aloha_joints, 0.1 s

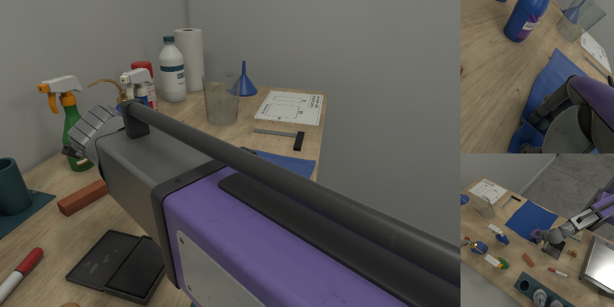R joints 30 87 122 -34 -70 68, 583 -413 16, 0 0 -100, -2 -100 0, 26, tips 14 24 122, 21 64 123, 4 66 123, -12 61 120, -28 59 108. Torso joints 650. Camera 278 4 405, 27 -82 -50, -95 -31 -1
[0.526, 1.516, 0.122, -0.592, -1.230, 1.191, 0.28, 0.014, 0.024, 0.122, 0.021, 0.064, 0.123, 0.004, 0.066, 0.123, -0.012, 0.061, 0.120, -0.028, 0.059, 0.108, 0.650]

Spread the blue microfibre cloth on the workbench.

[0.531, 1.511, 0.124, -0.593, -1.222, 1.190, 0.17, 0.015, 0.030, 0.122, 0.021, 0.060, 0.122, 0.004, 0.061, 0.123, -0.012, 0.055, 0.120, -0.028, 0.055, 0.108, 0.650]
